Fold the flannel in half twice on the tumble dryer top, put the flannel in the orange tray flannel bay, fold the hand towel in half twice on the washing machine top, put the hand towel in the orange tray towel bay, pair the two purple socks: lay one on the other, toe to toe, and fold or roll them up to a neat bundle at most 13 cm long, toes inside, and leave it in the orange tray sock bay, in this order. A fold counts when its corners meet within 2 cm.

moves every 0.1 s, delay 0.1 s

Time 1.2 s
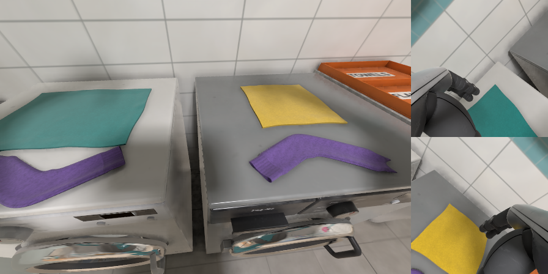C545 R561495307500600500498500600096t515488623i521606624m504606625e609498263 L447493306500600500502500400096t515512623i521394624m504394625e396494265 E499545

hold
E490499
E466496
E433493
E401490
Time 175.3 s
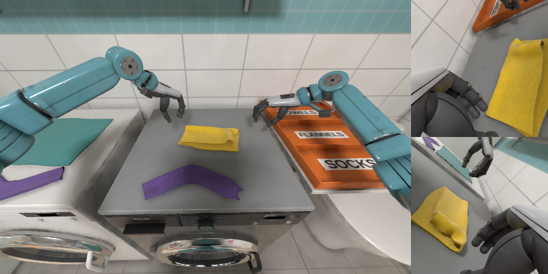C540 R555576364472595512411469534037t515521624i522573626m504573625e601559286 L470568361500600500431501427031t515477624i521430625m504430626e405537293 E500540

R490499493501510501500
R487500492501512502500
R487500491501513503500
R487499491501513503500
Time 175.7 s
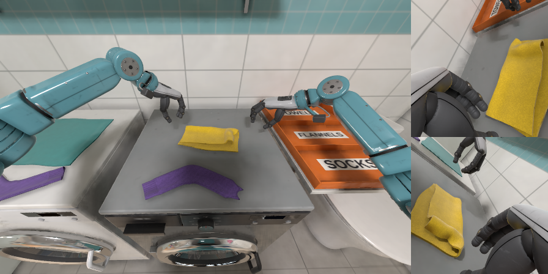C540 R551576362472594518418467547037t515521624i522573626m504573625e606564280 L470569362500600500431501427031t515477624i521430625m504430626e405537293 E500540

R486500491502513502500
R486500491502513502500
R486500491501513503500
R486500492501513503500
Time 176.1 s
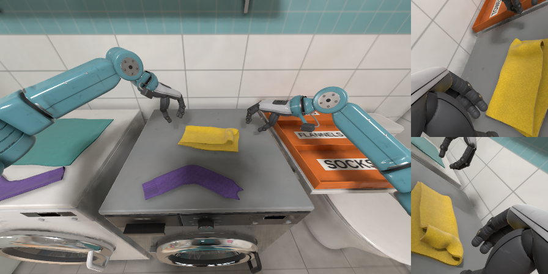C540 R545575358474593526430463561037t515521624i522573626m504573625e610566275 L470569362500600500431501427031t515477624i521430625m504430626e405537293 E500540

R487501492501514502500
R487500492501514502500
R487500493502513502500
R487501493503513502500
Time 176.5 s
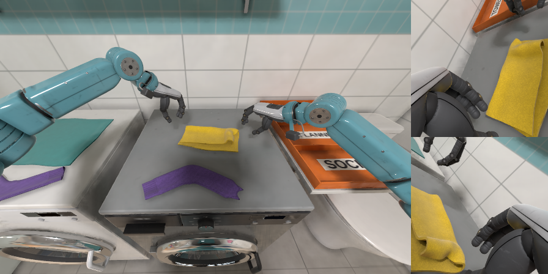C540 R540575355477592533445460573037t515521624i522573626m504573625e610569273 L470569362500600500431501427031t515477624i521430625m504430626e405537293 E500540

R487502493503513502500
R488502494504513502500
R488503494504513502500
R488503494505513502500
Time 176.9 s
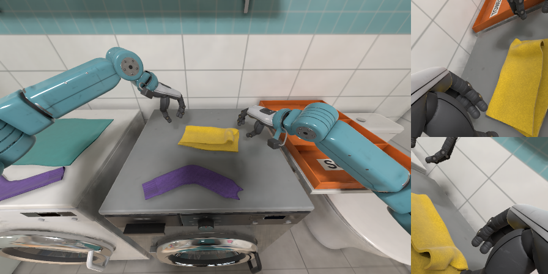C540 R535576353481589542461454580037t515521624i522573626m504573625e606575274 L470569362500600500431501427031t515477624i521430625m504430626e405537293 E500540

R487504495504513502500
R489504495504512502500
R491503496503510501500
R493503497502507501500
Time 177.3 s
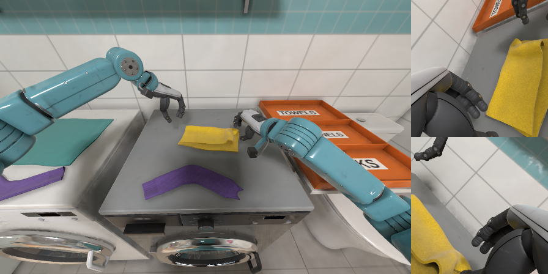C540 R530578351486586550478448583037t515521624i522573626m504573625e599582275 L470569362500600500431501427031t515477624i521430625m504430626e405537293 E500540

R495502498502505501500
R498501499
hold
hold
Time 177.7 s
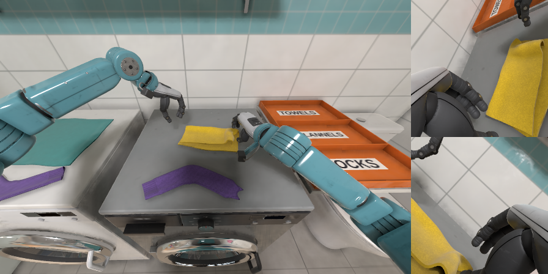C540 R528578350489584552483446583037t515521624i522573626m504573625e597583275 L470569362500600500431501427031t515477624i521430625m504430626e405537293 E500540

Re503496502
Re508487505
Re514476507
R500500500e517469508
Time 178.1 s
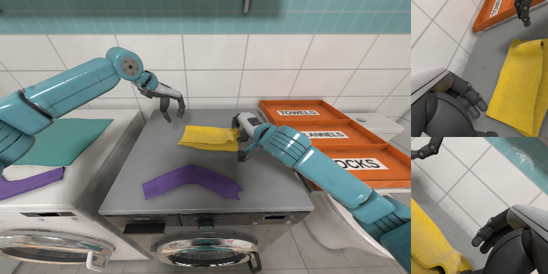C540 R528578350489584552483446583037t515521624i522573626m504573625e600578277 L470568362500600500431501427031t515477624i521430625m504430626e405537293 E500540

R500500500e516466507
Re513466507
Re511467506
Re509468506
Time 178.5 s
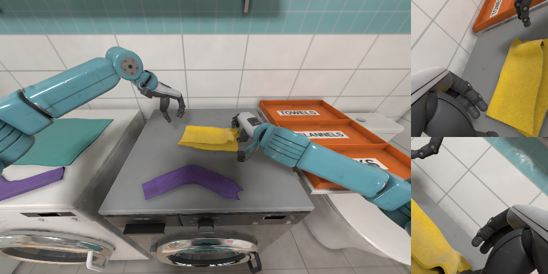C540 R528578350489584553483446583037t515521624i522573626m504573625e606564280 L470568362500600500431501427031t515477624i521430625m504430626e405537293 E500540

Re507467505
Re505467505
Re503468505
Re501471504
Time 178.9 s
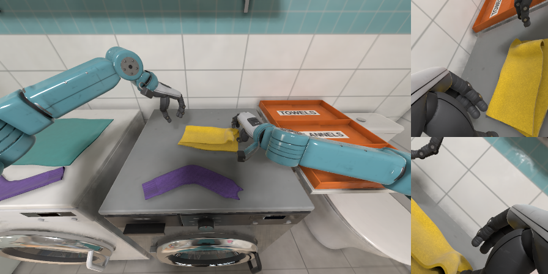C540 R528578350489584553483446583037t515521624i522573626m504573625e608550282 L470568362500600500431501427031t515477624i521430625m504430626e405537293 E500540

hold
hold
R500501500
hold
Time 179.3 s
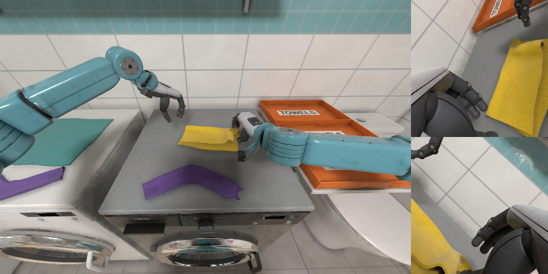C540 R528578350489584552483446583037t515521624i522573626m504573625e608546282 L470568362500600500431501427031t515477624i521430625m504430626e405537293 E500540

hold
R498500499501501499500
R495501499502503500500
R492503499504506500500
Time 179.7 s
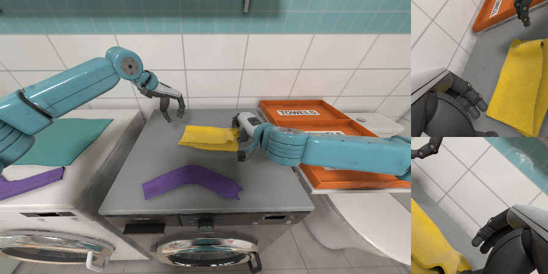C540 R528578350490584553484446582037t515521624i522573626m504573625e607547283 L470568362500600500431501427031t515477624i521430625m504430626e405537293 E500540

R490505500506508500500
R491507500506508500500
R493510499506508501500
R495512500506508501500e483512509
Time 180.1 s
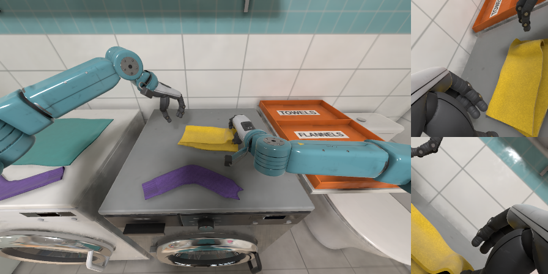C540 R524580350495580560493439579037t515521624i522573626m504573625e600552288 L470568362500600500431501427031t515477624i521430625m504430626e405537293 E500540

R496514501506508500500
R498514503
R500513503
R501507503
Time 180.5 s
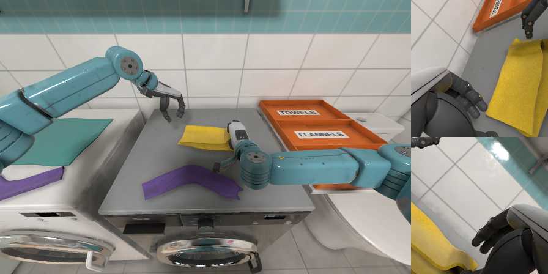C540 R523585351500575566500434575037t515521624i522573626m504573625e596557290 L470568361500600500431501427031t515477624i521430625m504430626e405537293 E500540

hold
R499500500
hold
R500500500
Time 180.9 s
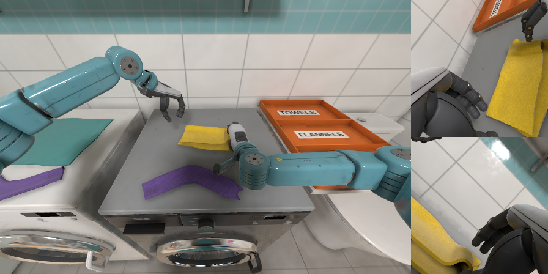C540 R523587351500576566500434576037t515521624i522573626m504573625e596557290 L470568361500600500431501427031t515477624i521430625m504430626e405537293 E500540

R500501502
R500502503
R500503505
R500503507
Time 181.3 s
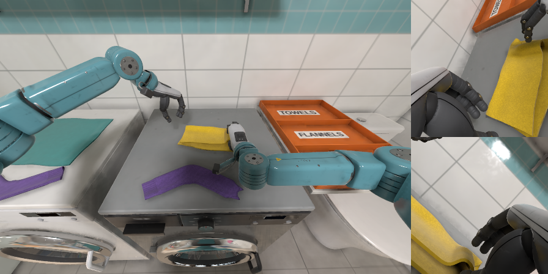C540 R523587352500576566500434576037t515521624i522573626m504573625e595557290 L470568361500600500431501427031t515477624i521430625m504430626e405537293 E500540

R500503508500501501500
R501502509
R501501510
R502501510e500496500
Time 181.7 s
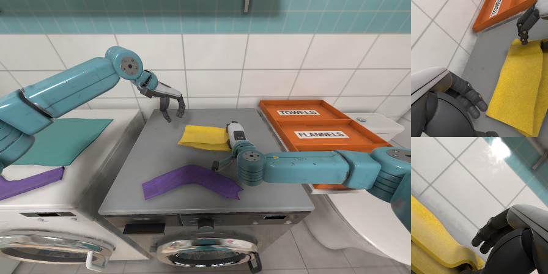C540 R524588356500576566501434576037t515521624i522573626m504573625e594558290 L470568361500600500431501427031t515477624i521430625m504430626e405537293 E500540

R504501508
R506500506
R508500503
R510500501
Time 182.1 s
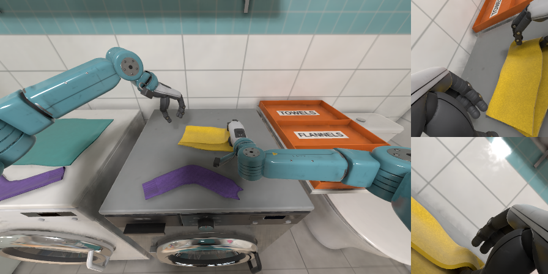C540 R525589359501576565501435576037t515521624i522573626m504573625e596557290 L470569362500600500431501427031t515477624i521430625m504430626e405537293 E500540

R509499500
R508500499
R506500500
R505500500
